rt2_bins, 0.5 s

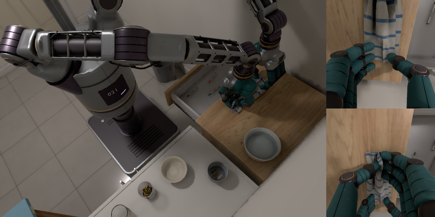R 609 430 176, -1 1 -100, -100 0 1, 1, tips 0 -14 229, 37 12 233, 0 15 234, -37 11 233. L 616 623 181, 10 0 -99, -99 0 -10, 38, tips 0 35 232, 37 -30 235, 0 -31 235, -37 -31 234. Camera 924 -134 1220, -46 22 -86, 65 74 -15

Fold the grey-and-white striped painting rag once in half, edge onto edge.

0 128 128 128 128 128 128 255 128 129 128 128 127 128 128 128 128 128 127 128 130 129 125 127 148 128 216 128 119 126 128 131 127 128 131 127 128 131 128
